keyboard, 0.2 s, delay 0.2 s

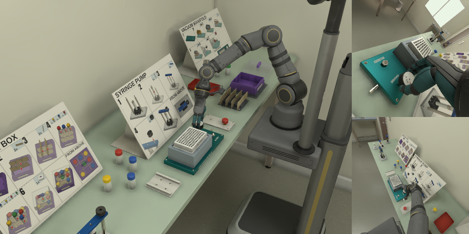R 92 908 1285, 0 100 0, -38 0 -92, 36, tips 12 14 104, 18 62 105, 3 62 106. Base. Camera 974, 0 56 83, 100 1 0

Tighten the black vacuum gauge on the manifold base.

> a1 e14 x15
